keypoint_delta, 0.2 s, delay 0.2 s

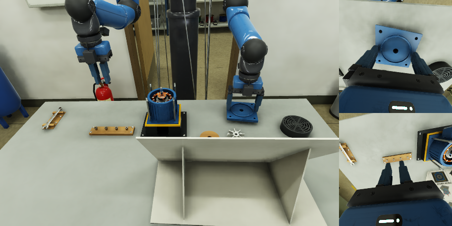R -250 324 604, 0 100 0, 100 0 -4, 23. L 254 484 620, 0 100 0, 98 0 -20, 92. Camera 525, -4 63 78, 100 6 0

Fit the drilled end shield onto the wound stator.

L500508501
